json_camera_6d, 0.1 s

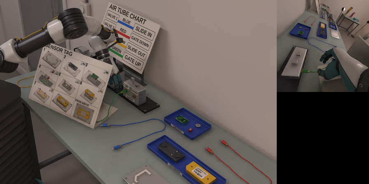R -104 -40 1658, 17 78 61, 39 51 -77, 27, tips 15 26 124, 24 68 126, 6 68 125, -10 40 65, -21 39 59. Base. Camera 1858, 4 -84 -54
{"arm": {"position": [-0.104, -0.040, 1.658], "rotation": [0.907, -0.363, 0.214, 0.387, 0.514, -0.766], "gripper": 0.027, "thumb": [0.015, 0.026, 0.124], "index": [0.024, 0.068, 0.126], "middle": [0.006, 0.068, 0.125], "ring": [-0.010, 0.040, 0.065], "little": [-0.021, 0.039, 0.059]}, "base": [0.000, 0.000, 0.000]}

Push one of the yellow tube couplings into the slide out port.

{"arm": {"position": [-0.106, -0.039, 1.654], "rotation": [0.912, -0.372, 0.174, 0.360, 0.522, -0.773], "gripper": 0.027, "thumb": [0.015, 0.026, 0.124], "index": [0.024, 0.068, 0.126], "middle": [0.006, 0.068, 0.125], "ring": [-0.010, 0.040, 0.066], "little": [-0.021, 0.039, 0.059]}, "base": [0.000, 0.000, 0.000]}
